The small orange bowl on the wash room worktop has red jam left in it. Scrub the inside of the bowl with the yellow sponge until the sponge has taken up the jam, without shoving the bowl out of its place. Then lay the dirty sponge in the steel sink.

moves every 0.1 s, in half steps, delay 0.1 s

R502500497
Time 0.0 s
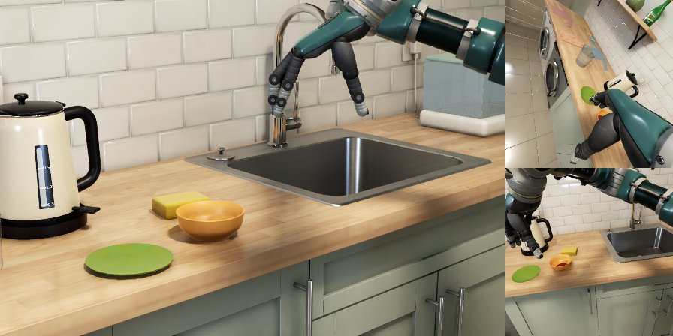C515 R526551543500600500400500507096t515488623i521606624m504606625r487607622l472604602e550520622

hold
Ri501500500r500489501l500498501
Ri502500500m501500500r500458494l502476507
Ri502500500m502500500r502437467l506446496
Rr503451448l507440468
Rl505463455
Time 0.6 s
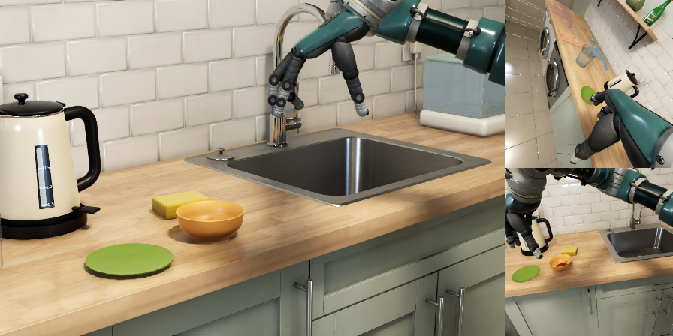C515 R526551543500600500400500507096t515488623i523605624m505606625r488561613l474575609e550520622

Rl501490466
Rl500500486
Ri500498501r500500495l500501494
R497502508499502502500t500505501i500493501m500495500e505498513
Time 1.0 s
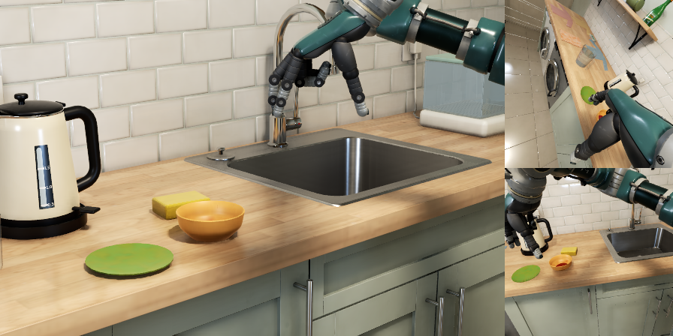C515 R526551543500600500400500507096t515488623i523606624m506606625r490540571l478538563e550520622

R491504520496506502500e516488530
R482510541494512505500t500504501m500495500e528478551
R475514558491516506500t500505501m500499500e535484565
R467518572487518508500t500511502i500496501m500496500r500501498l500500498e536506575
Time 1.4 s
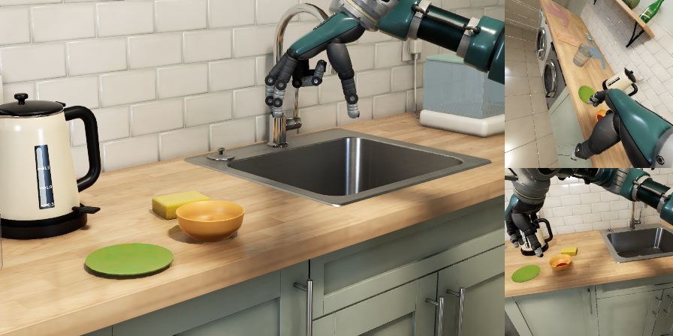C515 R524553547498600498401499511092t515493624i523598625m506601625r490540566l479539560e553518627

R460520584484522509500t500502500i500499500m500499500r500501500l501500500
R454524592483524510500t500505501i500497501m500496501r500500499l500500499
R454526595483524510500t500496499i501502499m501500500r500500501l500500501
R456526596485526511500
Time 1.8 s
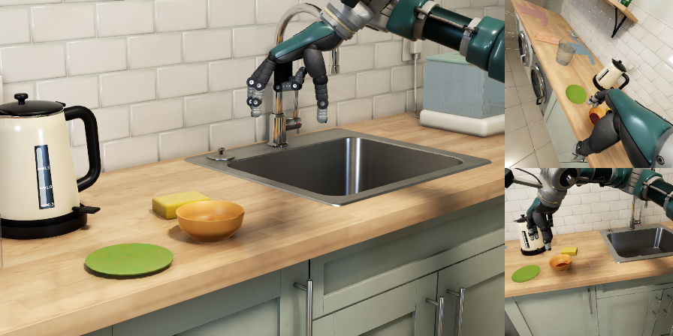C515 R515557563492599488404495526084t515499625i523596626m506599626r490541566l479539559e560522644

R457524594485526511500t500496499
R456526593483526510500i500501500e549554563
R454526592483526510500
R454526592483526510500
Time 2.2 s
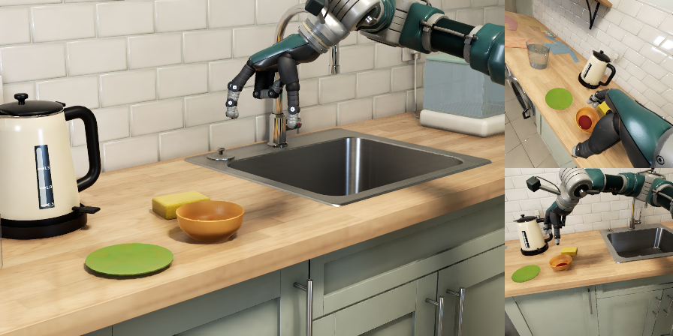C515 R506562583481596479410492543088t515496624i524598625m507599625r490541566l478539560e570531658

R456526593485524511500
R457530592485524511500
R456534589484526513500
R457540587482526512500
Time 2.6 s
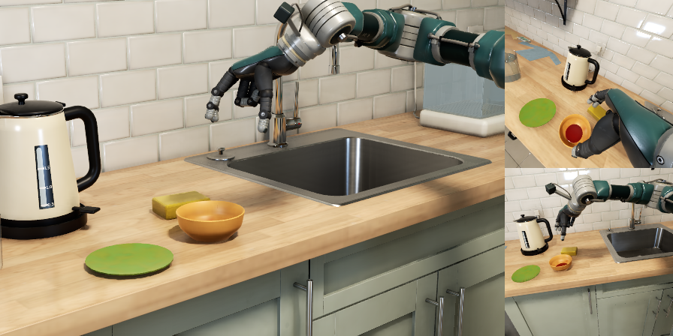C515 R495568602471591472420492559088t515496624i524598625m507599625r490541566l478539560e580539666

R458546585483526510500
R460554584485526511500
R462560581485526511500
R465568576485526511500
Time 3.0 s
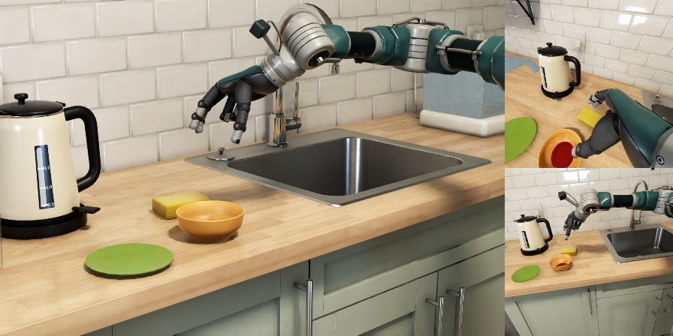C515 R486577620458585468432495573088t515496624i524598625m507599625r490541566l478539560e586546671

R468572568483524510500
R474572555487520508500e506522502
R479566544491514506500
R484554530
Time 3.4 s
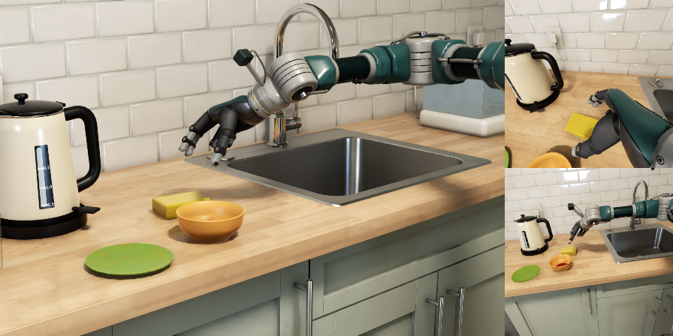C515 R478591634448578466445500584088t515496624i524598625m507599625r490541566l478539560e589552672

R490544522499502502500
R494526513
hold
hold
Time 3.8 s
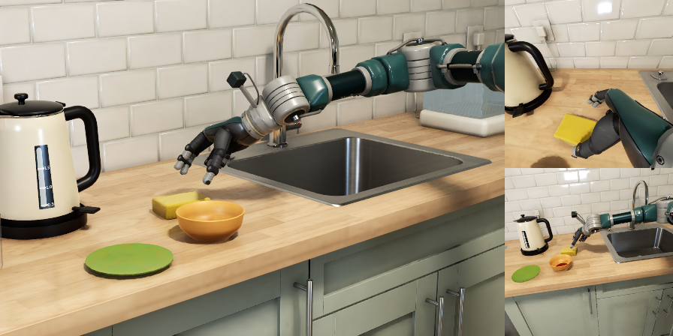C515 R475601640445577466448500585088t515496624i524598625m507599625r490541566l478539560e589554672

hold
hold
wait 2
R504496498
hold
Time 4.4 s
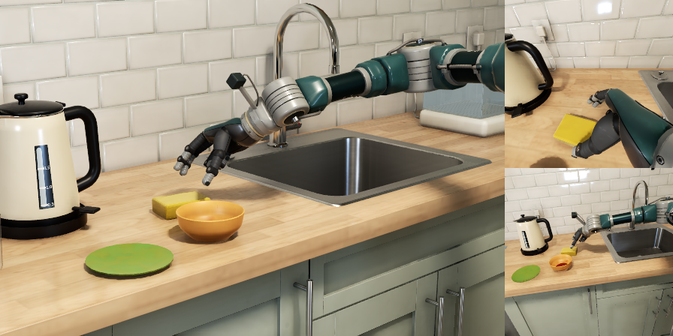C515 R475601640445577467448500585088t515496624i524598625m507599625r490541566l478539560e589555671

hold
R502498497
hold
R501504496
R500520493
R500538490502498501500
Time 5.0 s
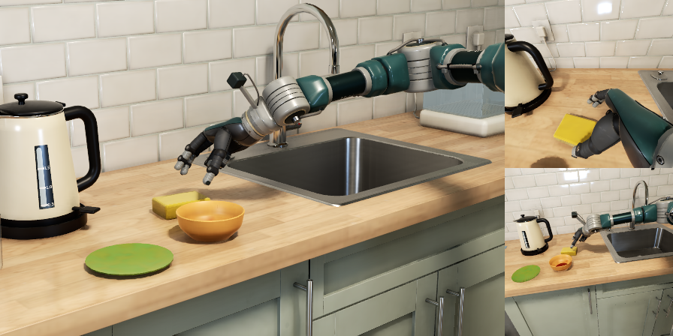C515 R476601640445577467448500585088t515496624i524598625m507599625r490541566l478539560e589555672

R499548487
R498548489500498500500
R498540492
R501530496
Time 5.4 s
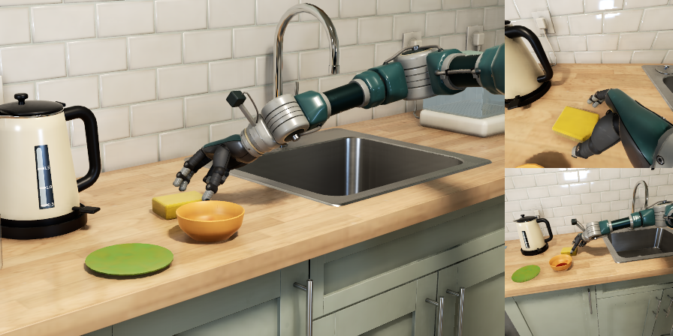C515 R475610638446577466447500585088t515496624i524598625m507599625r490541566l478539560e587558670

R501516496
hold
hold
hold
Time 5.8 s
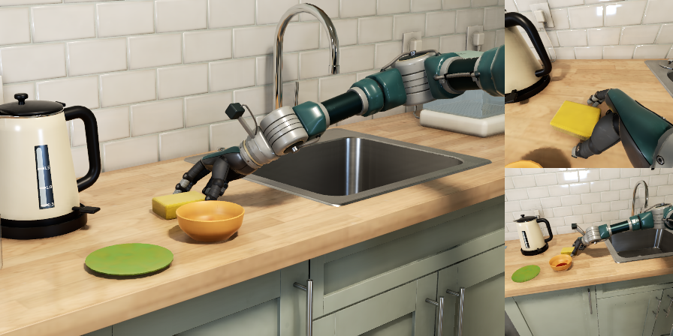C515 R475614637446577466447500585088t515496624i524598625m507599625r490541566l478539560e587560669

Rt501508500i497494500m497491500
Rt503520501i498486502m497486500
Rt503521500i498486501m497486499
Rt502516500i499486501m497487499
Ri499488500m498488499
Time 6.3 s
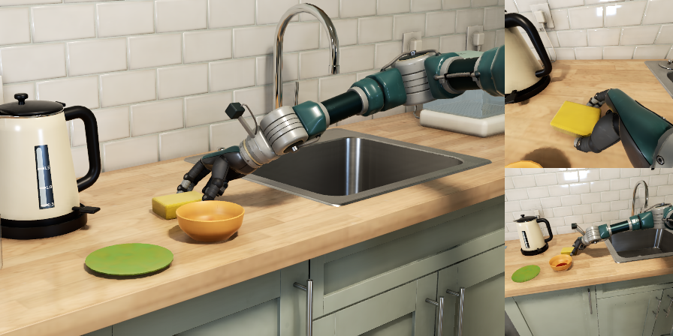C515 R474614637446577466447500585060t517511625i522587627m504587625r490541566l478539560e587560669

Ri500489499m499490499
hold
Ri500493499
hold
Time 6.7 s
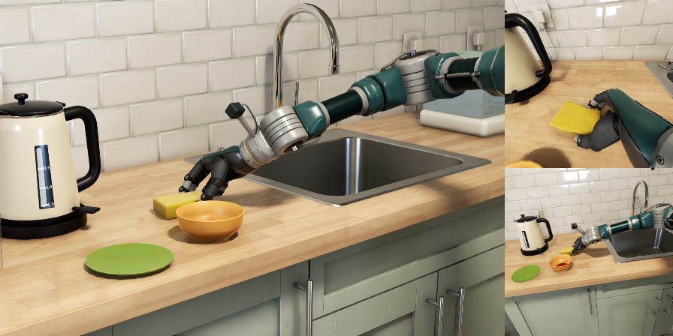C515 R474614638446577466447500585048t518514625i521577626m503577624r490541566l478539560e587560669

Rt500506499
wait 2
R502482497
R503464495
R500450493506496492500
R500450493512492482500
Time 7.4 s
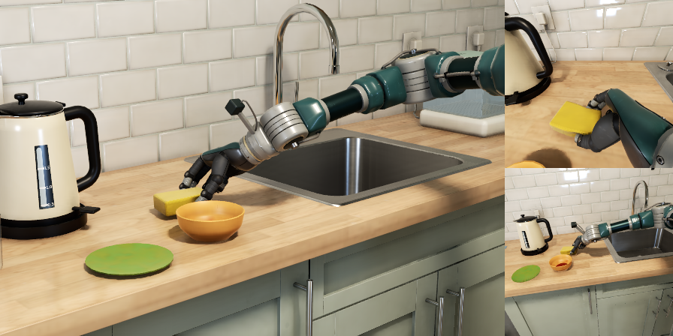C515 R475611637446577466447500585047t518515625i521576626m502576624r490541566l478539560e587559670

R498448492515488474500
R500450490518488471500
R498452489520488470500
R498454489521486469500e458458476
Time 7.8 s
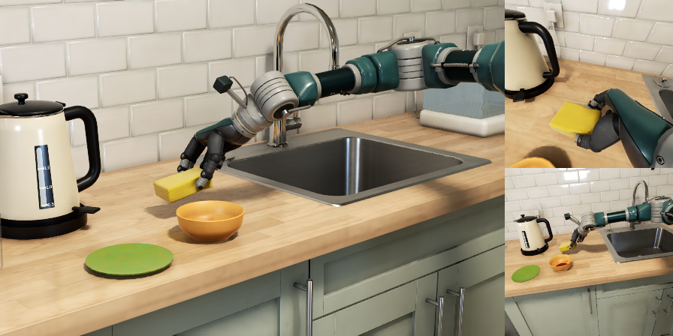C515 R475601636461587471441501581047t518515625i521576626m502576624r490541566l478539560e583552668

R499454487521486469500
R501452484523486470500
R503458478524486473500
R504462473524486473500
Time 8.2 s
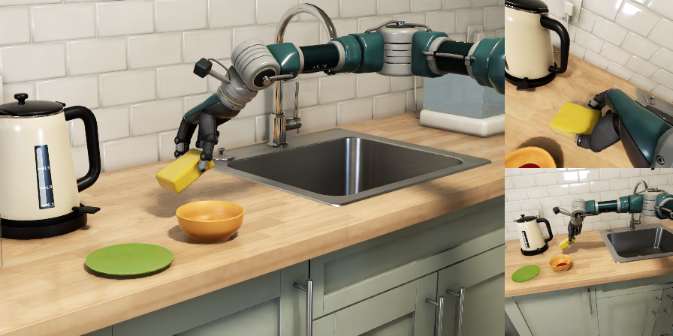C515 R475593634483597482434502575047t518515625i521576626m502576624r490541566l478539560e575544663

R505468467524486473500
R507472461525486474500
R509480455525486474500
R508486452525486474500
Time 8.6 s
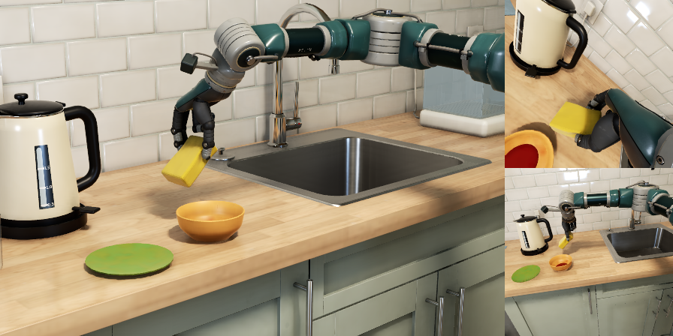C515 R477587629503600498427504569047t518515625i521576626m502576624r490541566l478539560e566539655

R509494451527486475500
R509498451529486476500
R511498452529486476500
R511500452529486476500
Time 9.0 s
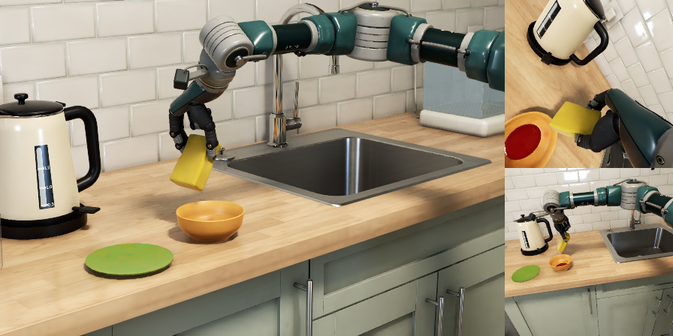C515 R479585621520596518422505562047t518515625i521576626m502576624r490541566l478539560e558535644

R511502452529486476500
R511506452530484477500
R511508452529484479500
R511510452529484479500
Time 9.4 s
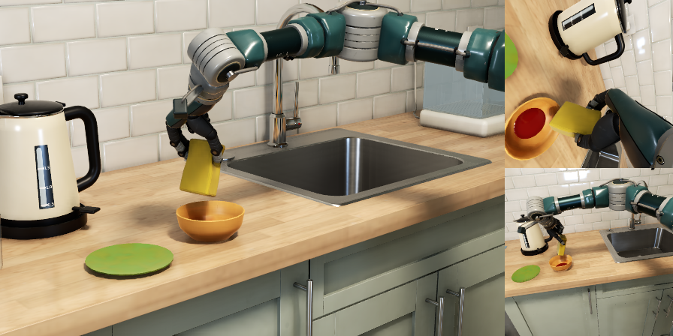C515 R481585612533586539417507555047t518515625i521576626m502576624r490541566l478539560e551533632

R512512455530486482500
R511512459529486483500
R508508474517490490500e487498462
R505502489506496495500
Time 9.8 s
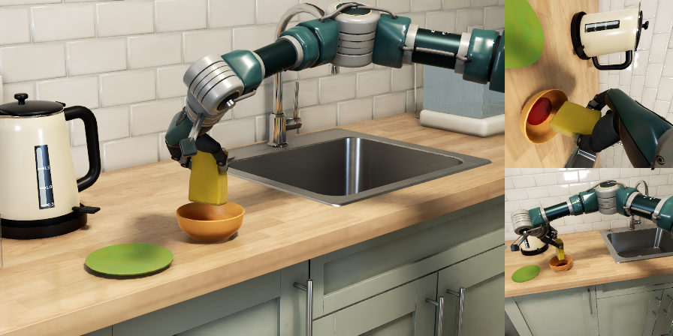C515 R483587604539571559412508547047t518515625i521576626m502576624r490541566l478539560e546533620

hold
hold
hold
hold
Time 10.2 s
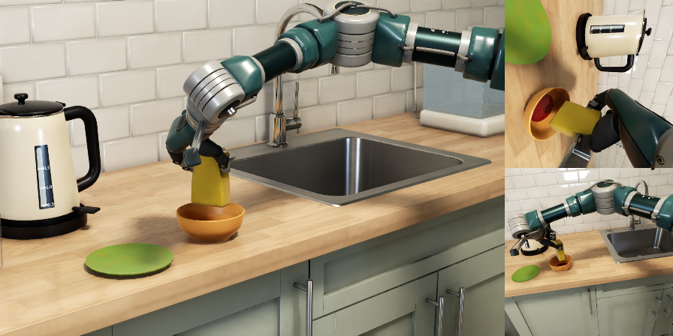C515 R484587603539568562412509546047t518515625i521576626m502576624r490541566l478539560e545533618

hold
R502500497
hold
R502500497
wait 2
R502508497
R502524494502500501500
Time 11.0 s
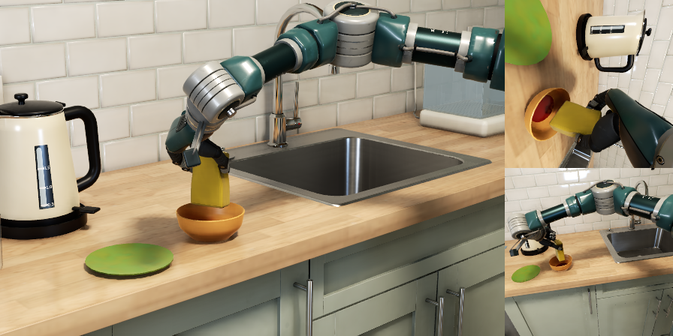C515 R483588603539568562412509546047t518515625i521576626m502576624r490541566l478539560e545533618

R502536494
R502542497
R503540499
R503536499
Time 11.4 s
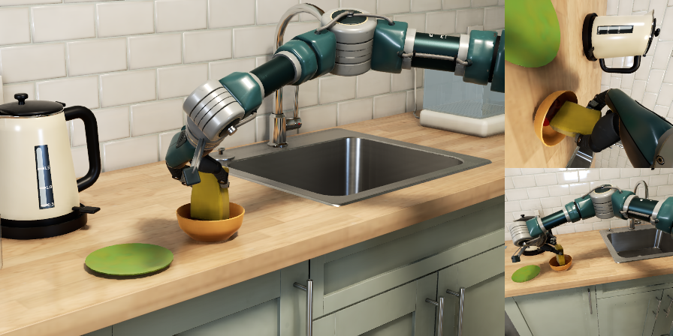C515 R483595602539568562412509546047t518515625i521576626m502576624r490541566l478539560e545536617

R502528497
R502522497
R504516498502496501500
R504508498502488501500
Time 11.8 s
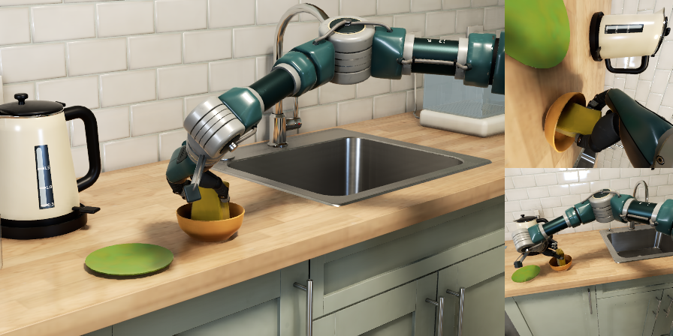C515 R483601602539568562412509546046t518515625i521576626m502576624r490541566l478539560e544540616

R504502498500478500500
R504498498500468500500
R505498496500462500500
R506500495500460500500
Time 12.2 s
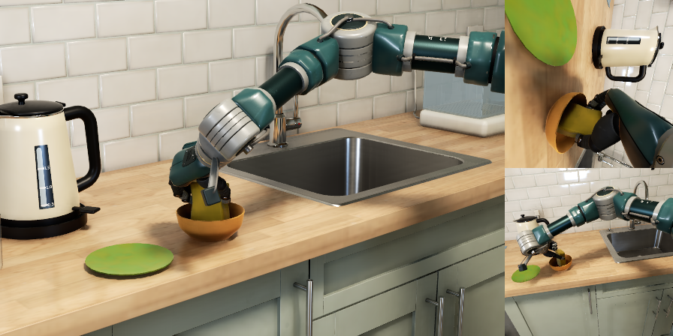C515 R483601602527568568405508530046t518515625i521576626m502576624r490541566l478539560e545538620

R505500496500460500500
R505498496500460500500
R504498498498460499500
R505500496498460499500
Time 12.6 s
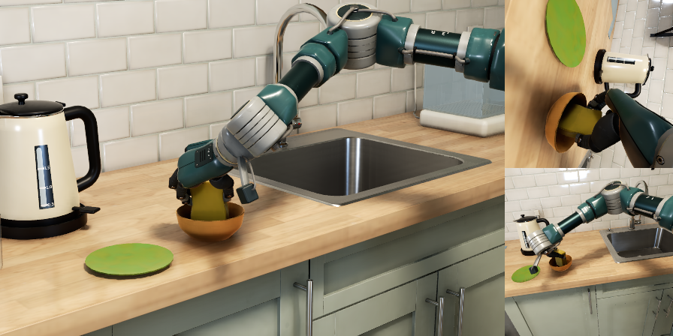C515 R483601602507568573400508502046t518515625i521576626m502576624r490541566l478539560e549535628

R504500498499460502500
R505498496499460502500
R506500499500460500500
R506500499500460500500
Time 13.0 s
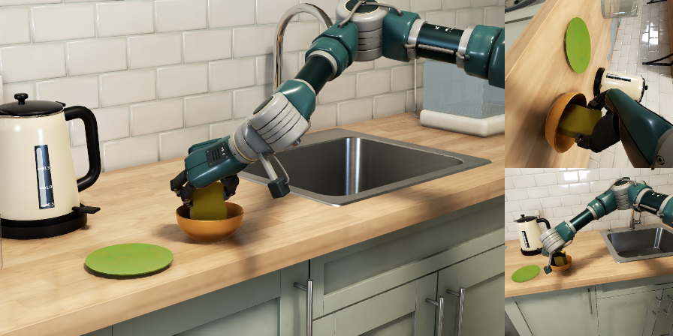C515 R483601602486568572404508474046t518515625i521576626m502576624r490541566l478539560e553532637

R504498498500460500500
R504498498500462500500
R504500498500462500500
R504500498500460500500
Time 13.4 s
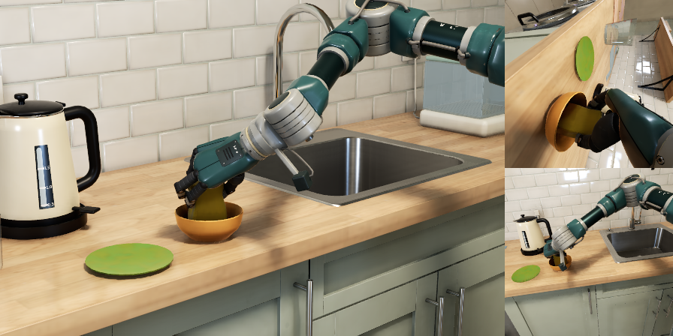C515 R483601602467568566415508449046t518515625i521576626m502576624r490541566l478539560e559531645

R504500498500460500500
R506500499500460500500
R506500499498460499500
R503498499498460499500
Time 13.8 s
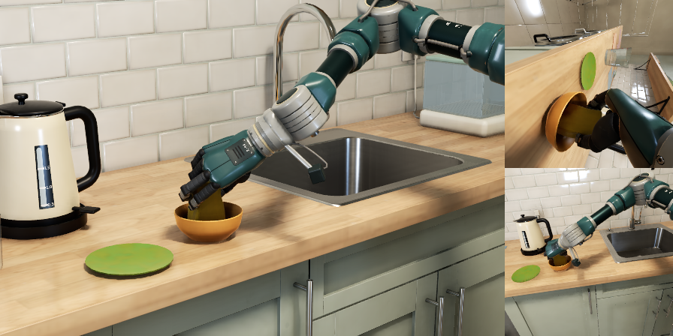C515 R483601601450568554432509427046t518515625i521576626m502576624r490541566l478539560e565531653

R503498499499464502500
R503500499499470502500
hold
R499500497500504500500
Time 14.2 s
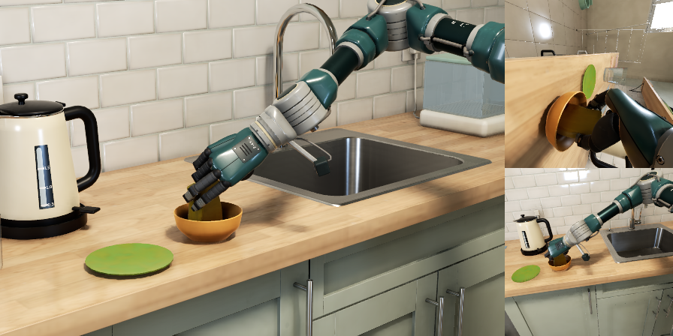C515 R482601601439568540451508413046t518515625i521576626m502576624r490541566l478539560e571530659

R498500496500522500500
R498500496500532500500
R499500497500538500500
R501498498500540500500
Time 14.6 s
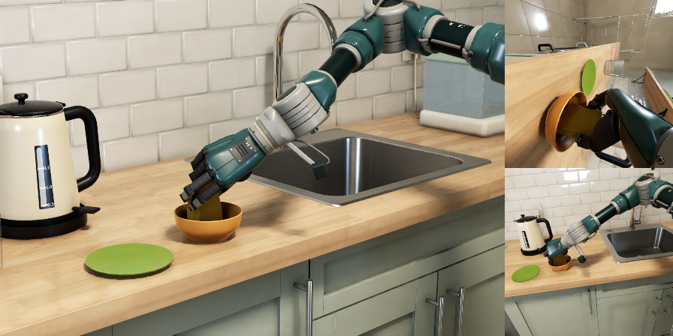C515 R482601601446568549439508421046t518515625i521576626m502576624r490541566l478539560e569531657

R500498500500542500500
R500500500500540500500
R498500499502540501500
R498500499503540499500
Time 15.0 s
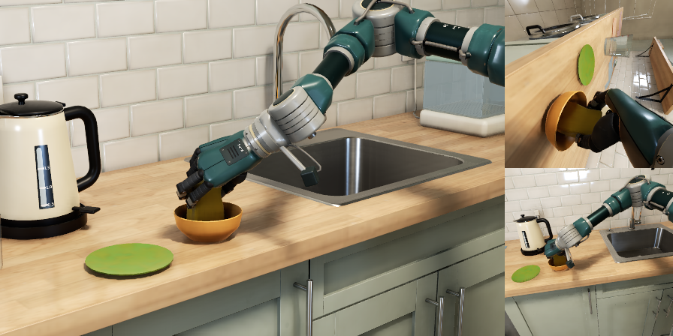C515 R482601602462568562419508442046t518515625i521576626m502576624r490541566l478539560e563532650

R498498499501540498500
R500498500500540500500
R502500501500540500500
R500500500502540501500
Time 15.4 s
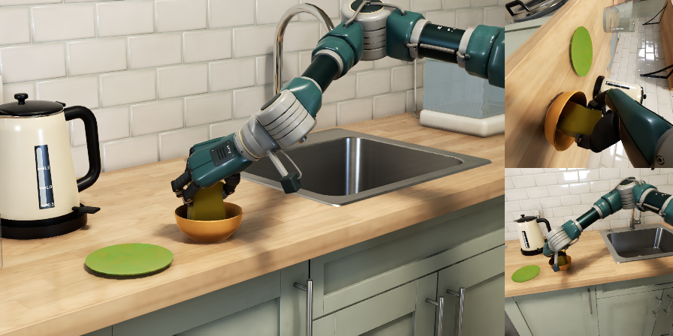C515 R482601603481568571406508467046t518515625i521576626m502576624r490541566l478539560e557533642

R500498500502540501500
R500498500500540500500
R500500500500540500500
R500500500500540500500
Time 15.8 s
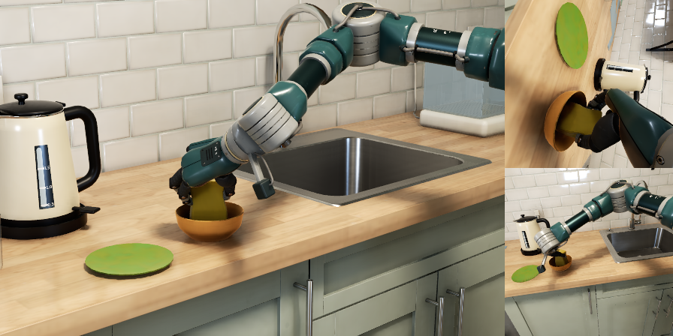C515 R483601603502568573400508495046t518515625i521576626m502576624r490541566l478539560e551534634

R502500501501540498500
R502498501501540498500
R502498501502540501500
R502500501502540501500
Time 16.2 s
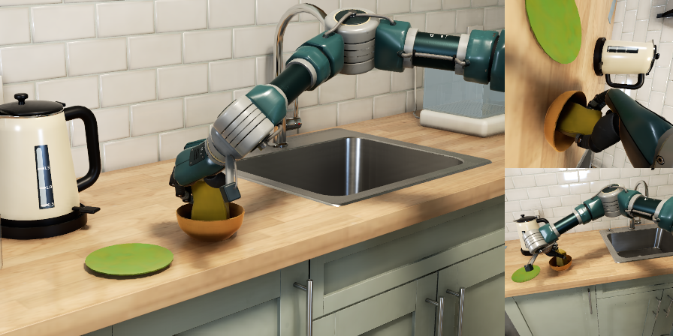C515 R483601604523568570403509523046t518515625i521576626m502576624r490541566l478539560e547537626

R502500501500536500500
R503498499500528500500
R503498499500518500500
hold
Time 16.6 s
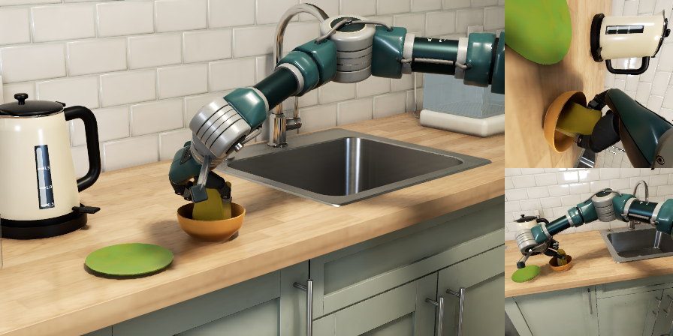C515 R484601604538568563411509545046t518515625i521576626m502576624r490541566l478539560e545539619

hold
R502498497502500501500
hold
hold
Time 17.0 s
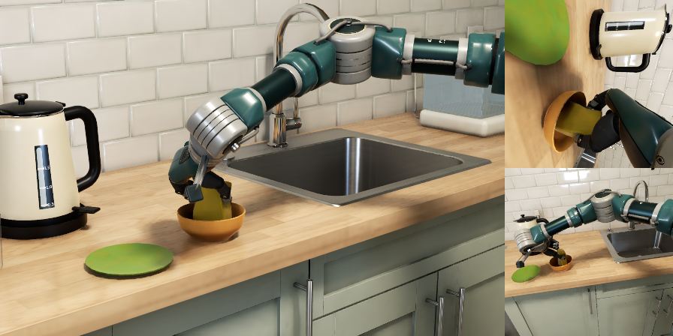C515 R484601604539568562412508546046t518515625i521576626m502576624r490541566l478539560e545540618

hold
R503500499500498500500
R501500498500490500500
R502500497500480500500
